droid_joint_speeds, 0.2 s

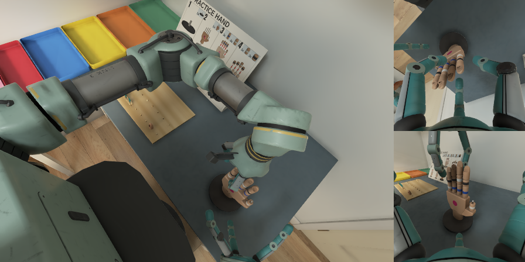R joints -26 41 -10 141 49 -13 109, 357 -147 164, 76 64 0, 56 -66 -50, 142, tips 0 -109 127, 96 55 129, -96 55 129. L joints 87 6 -79 101 -136 126 136, 418 -52 204, 0 0 -100, 8 100 0, 57, tips 0 37 146, 31 -18 147, -31 -18 147. Torso joints 356. Base. Camera 199 -54 690, 38 29 -88, 75 -65 11

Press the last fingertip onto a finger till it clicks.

[0.00, 0.00, 0.00, 0.00, 0.00, 0.01, 0.00, 0.00, 0.000, 0.000, 0.000, 0.000, 0.000, 0.000, 0.000, 0.000, 0.000, 0.13, -0.04, 0.05, -0.07, 0.07, 0.10, 0.03, 0.54, 0.000, 0.000, 0.000, 0.000, 0.000, 0.000, 0.000, 0.000, 0.000, 0.000, 0.000, 0.000, 0.00]
